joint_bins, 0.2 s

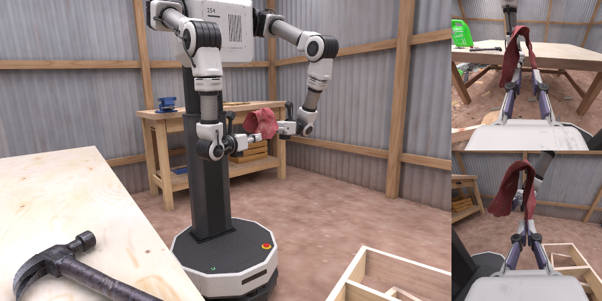R joints 71 1 75 -103 89 171, 377 -39 865, -22 98 0, 97 22 9, 2. L joints 69 0 92 93 -96 -22, 341 31 883, 8 -99 8, -100 -8 0, 20. Torso joints 817. Camera 1146 -615 1035, -84 49 -22, 51 86 -6

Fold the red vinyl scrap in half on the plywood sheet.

128 128 128 128 128 128 1 125 128 137 143 121 115 53 128
